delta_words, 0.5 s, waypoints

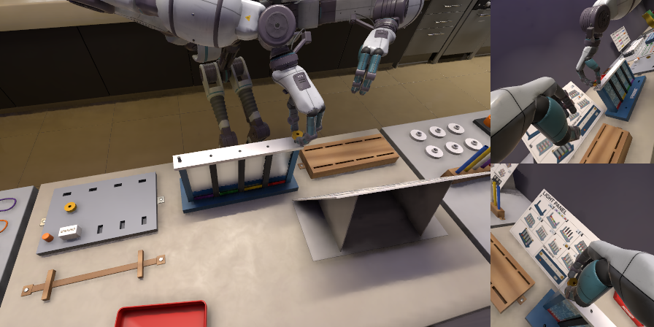R 154 457 487, 2 100 -2, 51 -3 -86, 20, tips 23 40 152, 30 79 153, 5 81 154. L 349 426 651, -17 89 -42, 34 45 83, 31, tips 21 -32 153, 30 -83 155, 6 -84 155. Camera 669, 2 78 63, 100 -2 0

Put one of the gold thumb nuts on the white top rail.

R down 3 close 15t500512497i500494498m501495498 Lt500500500i500500500m500500500
